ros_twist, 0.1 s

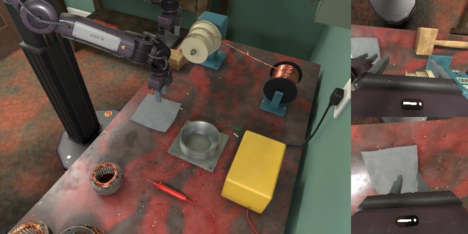R 443 27 49, 0 0 -100, -4 100 0, 38. L 388 216 180, 0 0 -100, 0 100 0, 110. Camera 830 -595 762, -30 58 -76, 89 46 -1

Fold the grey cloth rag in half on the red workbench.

right_twist: {linear: {x: 0.000, y: 0.003, z: -0.006}, angular: {x: -0.03, y: 0.02, z: 0.03}}
right_gripper: {position: 0.038}
left_twist: {linear: {x: 0.000, y: 0.000, z: 0.000}, angular: {x: 0.00, y: 0.00, z: 0.00}}
left_gripper: {position: 0.110}
